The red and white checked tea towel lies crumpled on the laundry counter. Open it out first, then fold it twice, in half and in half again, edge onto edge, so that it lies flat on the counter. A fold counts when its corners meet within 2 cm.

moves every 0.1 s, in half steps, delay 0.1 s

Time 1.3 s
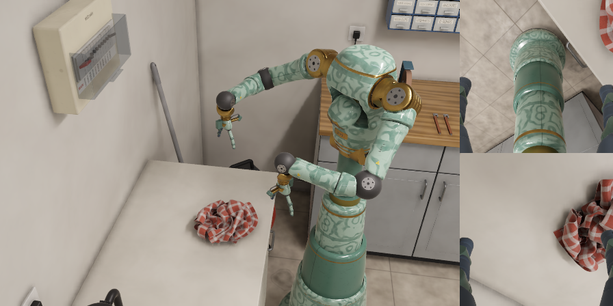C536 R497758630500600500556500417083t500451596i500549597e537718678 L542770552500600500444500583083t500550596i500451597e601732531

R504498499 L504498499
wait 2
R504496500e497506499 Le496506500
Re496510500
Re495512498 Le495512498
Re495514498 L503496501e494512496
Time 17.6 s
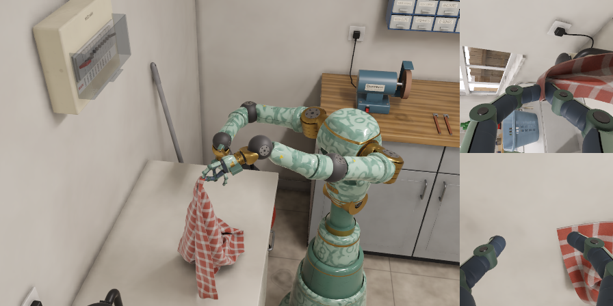C536 R490791613493600494563500422042t500473596i500526597e521751672 L482702505411529464519594529000t500508595i500500592e575718535

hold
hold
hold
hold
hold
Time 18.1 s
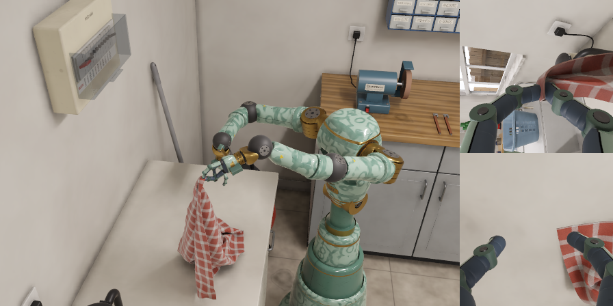C536 R490791613493600494563500422042t500473596i500526597e521751672 L482702505411529464519594529000t500508595i500500592e575718535

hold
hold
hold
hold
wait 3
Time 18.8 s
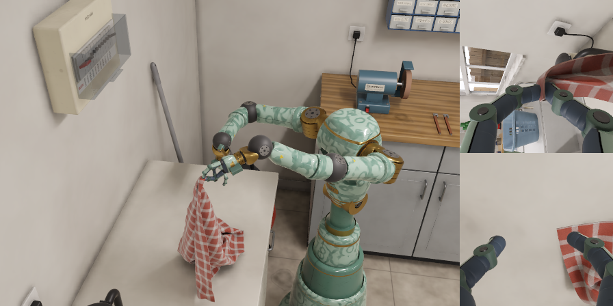C536 R490791613493600494563500422042t500473596i500526597e521751672 L482702505411529464519594529000t500508595i500500592e575718535

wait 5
R501504491503486501500t500502500i500498500
R498512482503472501500t500508499i500489498
R494524472504454499500t500501500i500499500
R493532464506440498500t500499500i500501500
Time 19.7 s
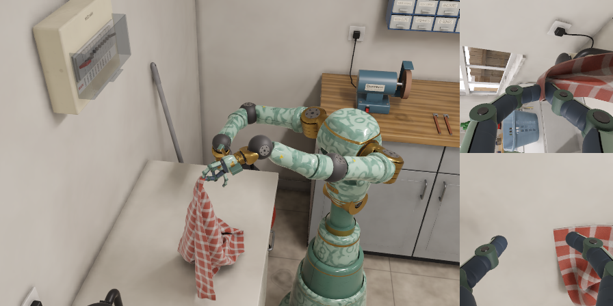C536 R489792611493600495571501429036t500476596i500523597e520752670 L482702505411529464519594529000t500508595i500500592e575718535

R491538459506432498500
R490540455506430498500t500499500
R490542450506438498500
R489546447504450499500
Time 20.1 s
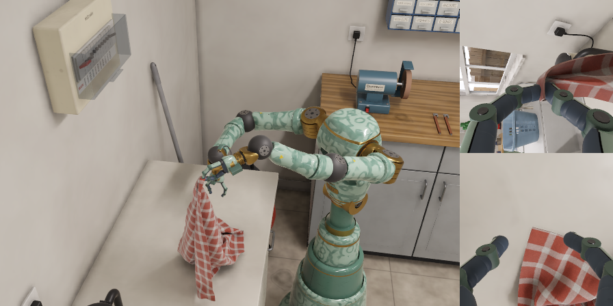C536 R487800602498600497596501471037t500475596i500524597e517756660 L482702505411529464519594529000t500508595i500500592e575718535

R488546449504458499500
R490542455504462499500
R495536468502476499500
R498530484
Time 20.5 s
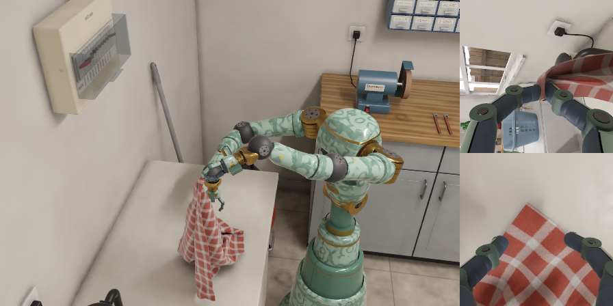C536 R483811591500600500600500504038t500475596i500524597e515761647 L481702505411529464519594529000t500508595i500500592e575718535

R502526495501498502500
R504524499
R502514499
hold
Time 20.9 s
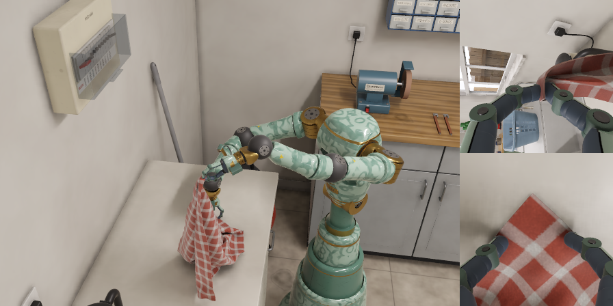C536 R483817589500600500600500509038t500475596i500524597e515763643 L482702505411529464519594529000t500508595i500500592e575718535

hold
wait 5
Rt500503500i500497501
Rt500505501i500495501
Rt500505500
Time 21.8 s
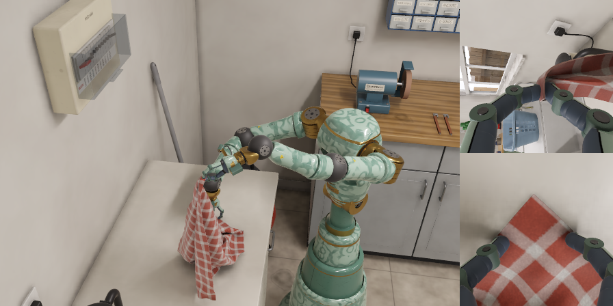C536 R483817589500600500600500509037t500477596i500525596e515764643 L482702505411529464519594529000t500508595i500500592e575718535

Rt500505500
Rt500506500i500495500
Rt500505500
Rt500505500i500500501
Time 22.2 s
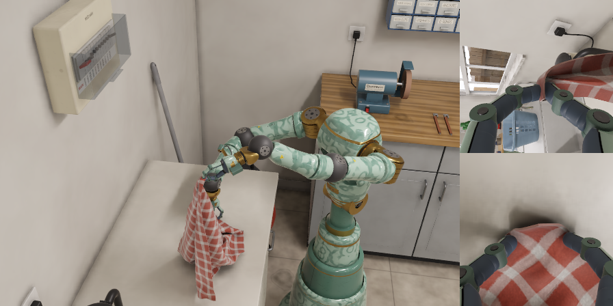C536 R483817589500600500600500509029t500482596i500523597e515764643 L482702505411529464519594529000t500508595i500500592e575718535

Rt500505500i500501500
Rt500505500
Rt500505500
Rt500505500
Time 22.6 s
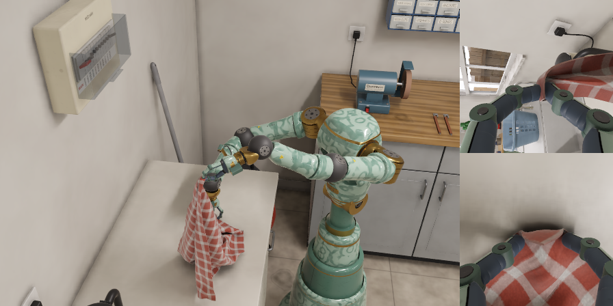C536 R483817589499600500600501509025t500487596i500522596e515763643 L482702505411529464519594529000t500508595i500500592e575718535

R505504502t500504500
Rt500504500
Rt500504501
Rt500504501
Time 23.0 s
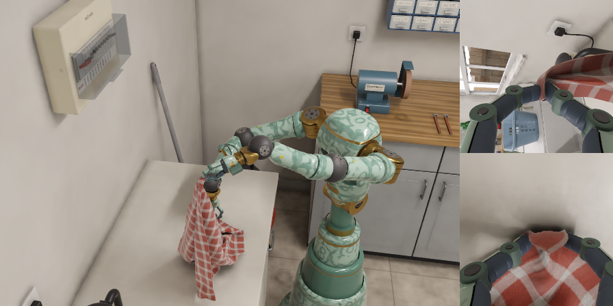C536 R483817589499600500600501509018t500493596i500522596e515764643 L482702505411529464519594529000t500508595i500500592e575718535

Rt500504501
Rt500504500
Rt500504500
Rt500504501
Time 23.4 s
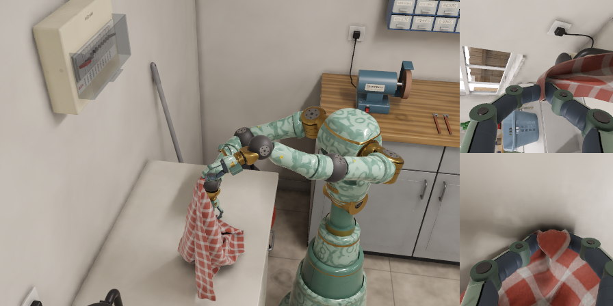C536 R483817589499600500600501508013t500499596i500522596e515763643 L482702505411529464519594529000t500508595i500500592e575718535

Rt500502499i500494500
Rt500515489i500471489
Rt500524475i500458470
Rt500526470i500460462
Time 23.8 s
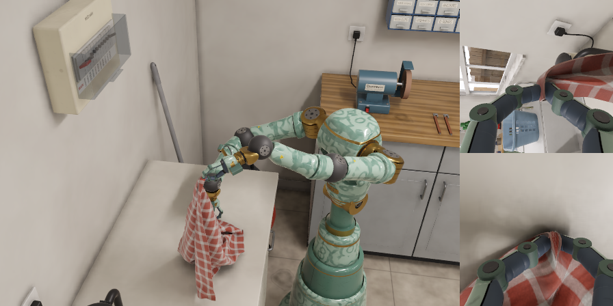C536 R483817589500600500600500509000t500505594i500516595e515764643 L482702505411529464519594529000t500508595i500500592e575718535

Rt500525472i500460463
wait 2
R502482510498502501500
R501462521496504501500
R499440532496504501500
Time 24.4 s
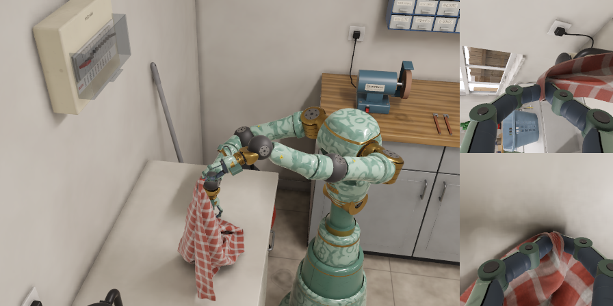C536 R483816590500600500600500508000t500505593i500516594e515763644 L482702505411529464519594529000t500508595i500500592e575718535

R498428541494504502500
R496424546495506504500
R495424549496506506500
R492416558495508508500
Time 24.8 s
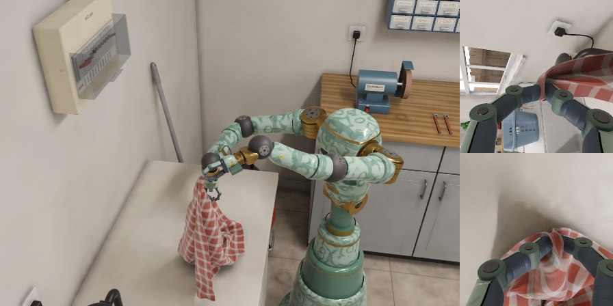C536 R481800599497600496600503504000t500505593i500516594e516757654 L482702505411529464519594529000t500508595i500500592e575718535

R491408567491512510500
R490406572490512512500
R488406572492512512500
R487406575492510512500
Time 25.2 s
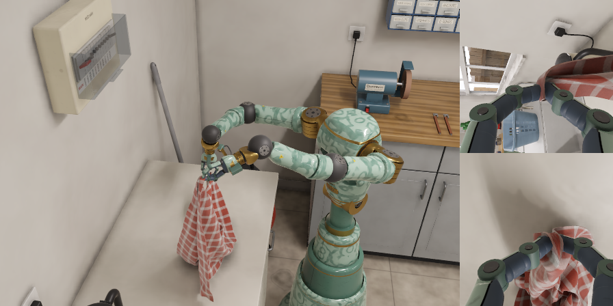C536 R478781614488599490599511495000t500505593i500516594e519750668 L482702505411529464519594529000t500508595i500500592e575718535

R487406575492510512500
R488408577492512512500
R489410579492512514500
R490412583491516521500
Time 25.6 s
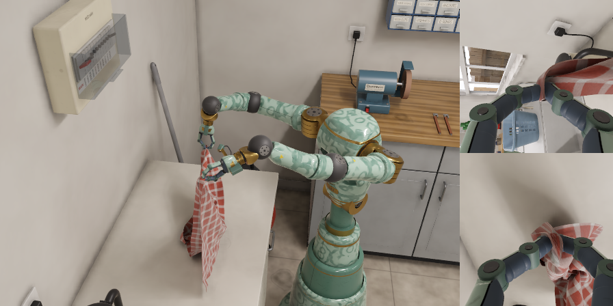C536 R475761631479597485597519486000t500505593i500516594e525744678 L482702505411529464519594529000t500508595i500500592e575718535

R491416584490520525500
R491418586489522528500i500460464
R489418587490522529500
R490420589490522529500
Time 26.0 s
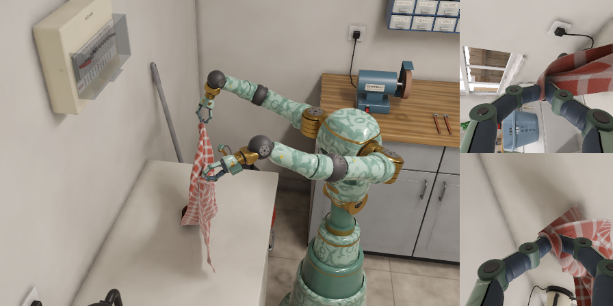C536 R472743650459589482589535470000t500505593i500516594e532740686 L482702505411529464519594529000t500508595i500500592e575718535

R490420589489520528500
R489420587489520528500
R491422586489522528500
R492426584490520525500
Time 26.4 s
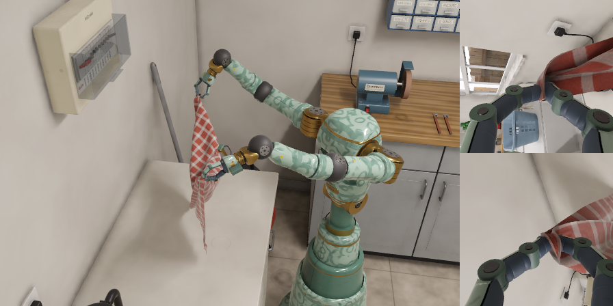C536 R468726669439577483574549454000t500505593i500515594e536739690 L482702505411529464519594529000t500508595i500500592e575718535

R493432575491518522500
R495448555494514517500
R497466537496510512500
R501482519498506507500
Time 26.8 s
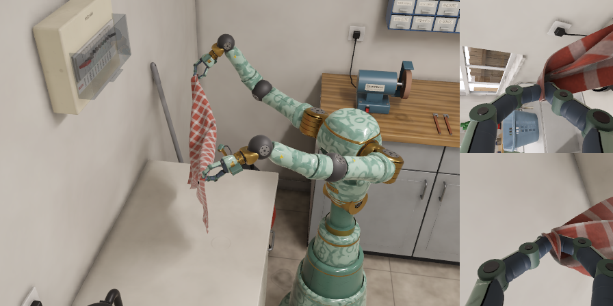C536 R466714683427567486561555443000t500505593i500515594e535737689 L482702505411529464519594529000t500508595i500500592e575718535

R504492505
hold
hold
hold
